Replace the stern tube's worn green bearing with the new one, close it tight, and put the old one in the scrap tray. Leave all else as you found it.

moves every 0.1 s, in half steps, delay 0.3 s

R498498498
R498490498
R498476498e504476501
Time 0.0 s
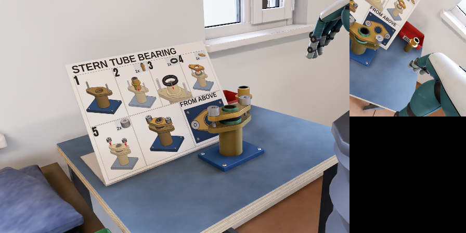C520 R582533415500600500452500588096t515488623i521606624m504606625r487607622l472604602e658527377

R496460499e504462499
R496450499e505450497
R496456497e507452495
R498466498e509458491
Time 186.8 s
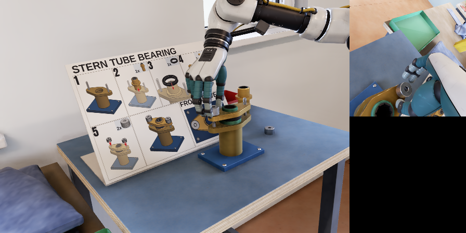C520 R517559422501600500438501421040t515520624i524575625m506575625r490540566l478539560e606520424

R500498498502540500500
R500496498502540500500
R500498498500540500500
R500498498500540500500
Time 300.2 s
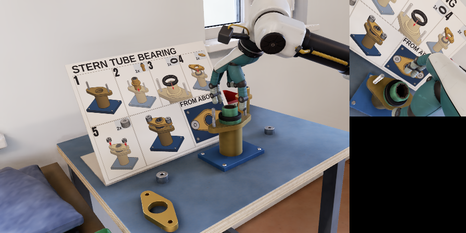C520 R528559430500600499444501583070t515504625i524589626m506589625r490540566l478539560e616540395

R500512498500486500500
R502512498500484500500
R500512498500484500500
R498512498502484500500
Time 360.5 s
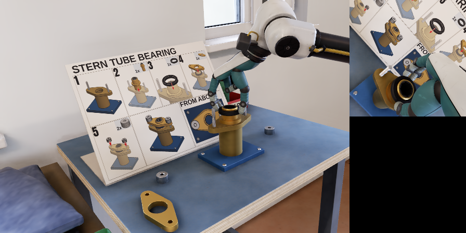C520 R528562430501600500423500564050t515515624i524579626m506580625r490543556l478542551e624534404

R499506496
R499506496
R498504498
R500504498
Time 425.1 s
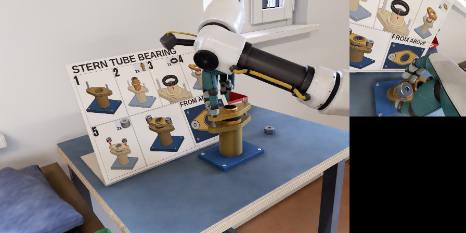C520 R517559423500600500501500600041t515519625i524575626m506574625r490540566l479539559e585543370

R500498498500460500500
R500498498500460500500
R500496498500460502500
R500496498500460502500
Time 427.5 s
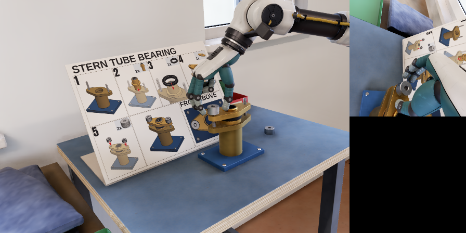C520 R518559423500600500402500479041t515519625i524575626m507574625r490540566l479539559e620522421

R500498498500460498500
R498498498500460500500
R498498498498460500500
R498498498498460500500
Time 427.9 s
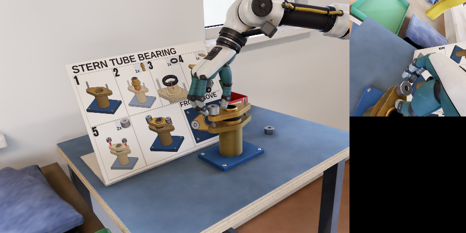C520 R518559423500600500413500451041t515519625i524575626m507574625r490540566l479539559e617518426

R498496498500460500500
R500496498500460500500
R500496498500460500500
R500498498500460500500
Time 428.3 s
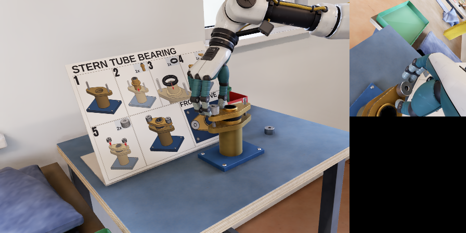C520 R518559423500600499431499428041t515519625i524575626m507574625r490540566l479539559e611518426

R500498498500460498500
R500496498500460498500
R500496498500460500500
R500498498502460500500
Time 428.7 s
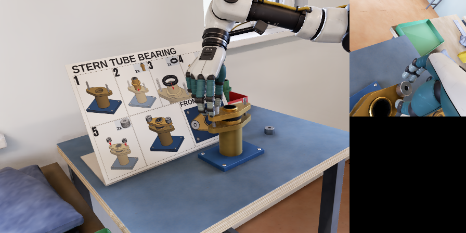C520 R518559423500600499454499411041t515519625i524575626m507574625r490540566l479539559e602520424

R500498498502464500500
R501496496500476498500
hold
hold
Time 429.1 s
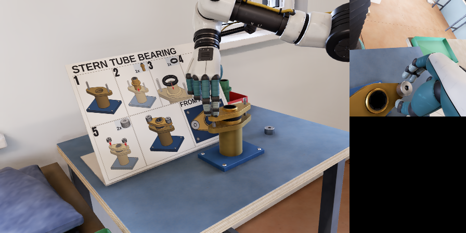C520 R517559423500600500482500402041t515519625i524575626m507574625r490540566l479539559e592522420

hold
Rt500505500i500494500m500496500
hold
R500498498t500505500i500494500m500496500
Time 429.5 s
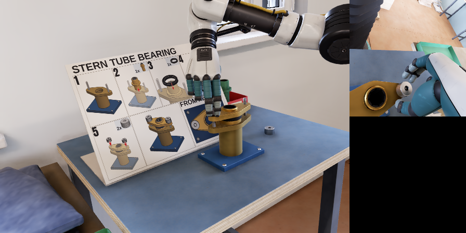C520 R517559423501600499489500401041t515519625i524575626m507574625r490540566l479539559e588523418

Rt500505500i500494500m500496500
Ri500494500m500496500
Rt500505500i500494500m500496500
Rt500505500i499499500m500496501
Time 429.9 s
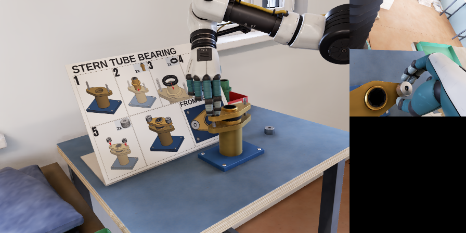C520 R518559423501600500489500401030t515524625i524568626m507570625r490540566l479539559e588523418

Rt499500499m500496500
Rt500500499m500495500
Rt500508498i500493498m499497498
Rt501515497i499490498m499495498r500500497l500500498
Rt501516496m499495497l501500497
Rt501513497m500495498r500500497
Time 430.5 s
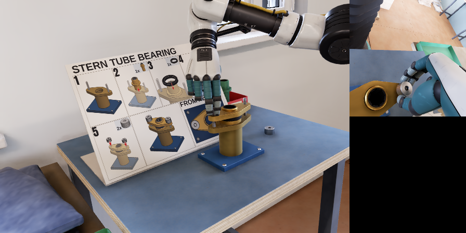C520 R517559423501600499489500401022t515528624i524564626m507564626r490540566l479539559e588523418

Ri499491497r500500497l501501497
Rr500500497
Rr500500497l500500498
Rr500500497l500500498
R500496498500502502500
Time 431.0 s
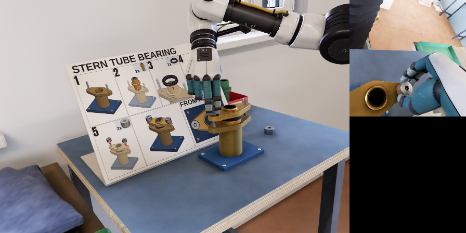C520 R518559423501600499489500401020t515529624i524564626m506564625r490540563l479539556e588523418

R500496498500516500500t501514496m500494498r499501498l500501498
R502496498500532500500
R502496498502540500500
R500496498502540500500t503515496i498490497r500501499l500501499
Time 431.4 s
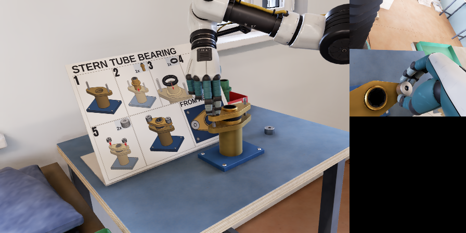C520 R517559423500600499488499401020t515529624i525564626m506564625r491540558l479540553e589523418

R500496498500540500500t504516495m500493497
R500496498500540502500r500501499l500501499
R500496498500540502500t503517495r500501499
R501496496500540500500i497489497m499492497r500502499
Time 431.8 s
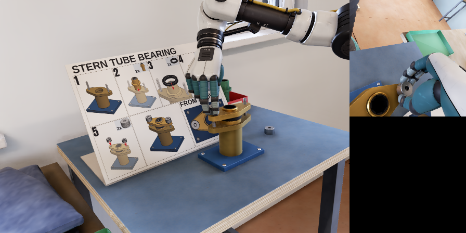C520 R518559423501600500467500406019t514529624i525563626m506564625r490541557l479541552e597522422

R500496498500542500500
R500496498500540500500t503518495
R500498498500540500500
R500496498502540500500
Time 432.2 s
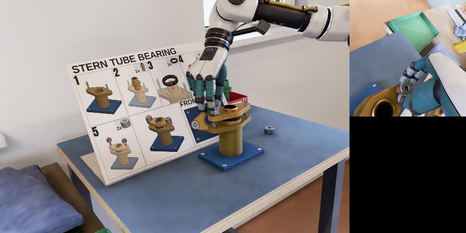C520 R518559423500600500439500421019t515529624i525563626m506564625r490542556l478542551e606519425

R500496498502540500500
R500496498500540500500
R498496498500540500500
R498498498502540500500
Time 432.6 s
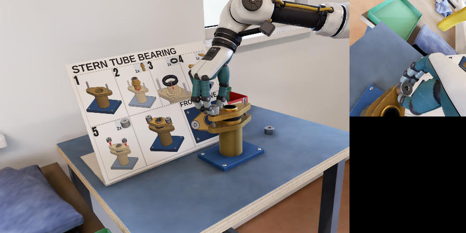C520 R518559423500600499418500443019t515530624i524564626m506564625r490543556l478542551e614518426

R498496498502540500500
R500496498500540500500
R498498498500540500500
R498498498500542500500
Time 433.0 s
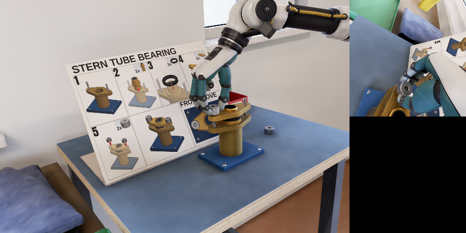C520 R518559423500600500405500469019t515529625i524564626m506564625r490543556l478542551e619519424

R498498498502542500500
R498498498502540500500
R498496498500540500500
R498496498500540498500
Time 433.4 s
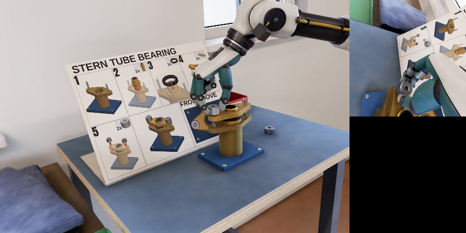C520 R518559422500600499400500498019t515529625i524563626m506563625r490543556l478542551e620525417

R498498498502540498500
R498498498502540500500
R500498498500540500500
R500498498500540500500
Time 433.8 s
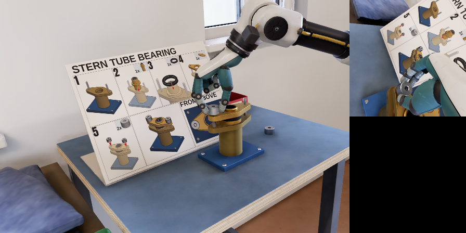C520 R518559422499600499403500523019t515529625i524563626m506563625r490543556l478542551e617534406

R498498500500540498500
R498498498502540498500
R498496498502540498500
R498498498500540500500
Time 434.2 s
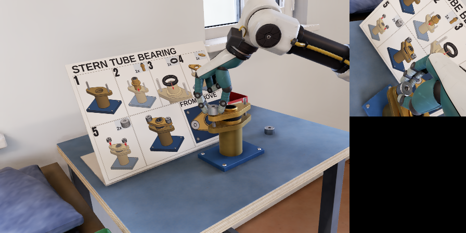C520 R518559422499600499416500554019t515529625i524563626m506563625r490543556l478542551e612541394

R500498500500540500500
R500498500500540500500
R498498500502540498500
R498498500502540498500
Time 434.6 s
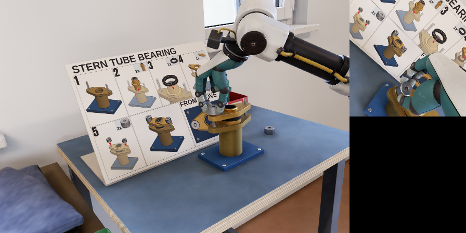C520 R518559422499600500435500576019t515529625i524563626m506563625r490543556l478542551e604544382

R498498500500540498500
R500498500500540500500
R500498500500540500500
R500498500500540500500
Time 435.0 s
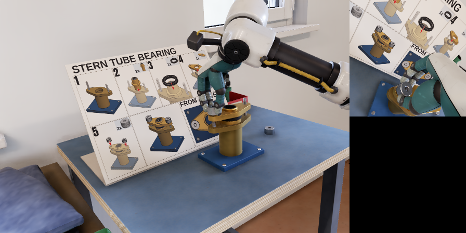C520 R518559422500600500459500591019t515529625i524563626m506563625r490543556l478542551e596545375

R500498500500540500500
R500496500500540498500
R500498500500540498500t504518494i498489496m500494497
R500498500500538500500
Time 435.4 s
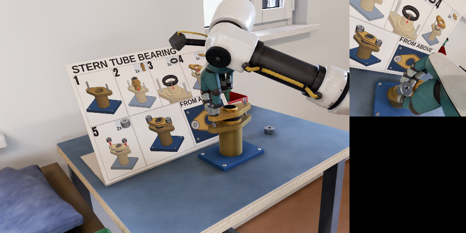C520 R518559422499600500487500599019t515529625i524563626m506563625r490543556l478542551e589544371

R500496500502524500500
hold
hold
Rt503514497i499493498m500496499
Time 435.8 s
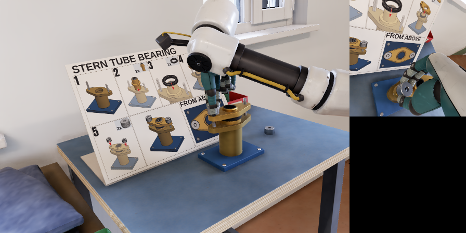C520 R518559422500600500516500599019t515528624i524562626m506563625r490543556l478542551e582542370

Rt501505499i500497499m500499499
Rt500499500i500501500m500501500
Rt500497500i500503500m500503500
Rt500496500i499505500m500505500
Rt501491499i500511499m500510500r500498504l500498504
Rt501493500i500509500l500499503
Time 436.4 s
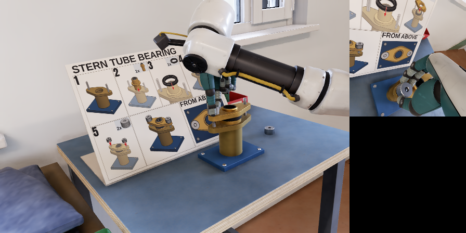C520 R518559423500600501520499598023t514526625i524563626m506564625r490543556l478542551e581542370

Rt501497500r500498506l501498505
Rl500500503
Rm501500501r500500504l500500503
Rt500501500r500500502l500500502
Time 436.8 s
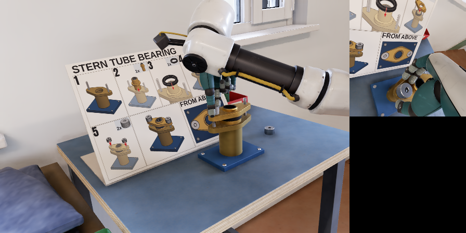C520 R517559423500600501520499598041t515518624i524574625m506574625r490541559l478540554e581542370

Rr500500502
Rr500500502l501500501
Rl501500501
hold
R501498496500498500500l500499501
